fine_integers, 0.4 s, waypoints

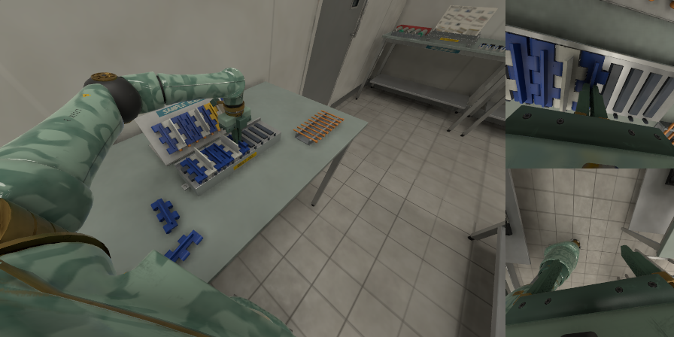R 383 -458 1100, 1 0 -100, 0 -100 0, 110. L 585 312 923, 1 -1 -100, 94 -34 1, 4. Base. Head 26 49. Camera 149 34 1340, 59 29 -75, 44 -90 0
38262,-45763,110010,-31402,13,-86,11000,58543,31244,92262,25689,17953,14,390,0,0,0,4514,8481

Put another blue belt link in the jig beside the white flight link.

38275,-45827,110058,-31335,67,-197,11000,58499,31262,92190,25663,17942,10,2790,19,19,-13,4508,8479
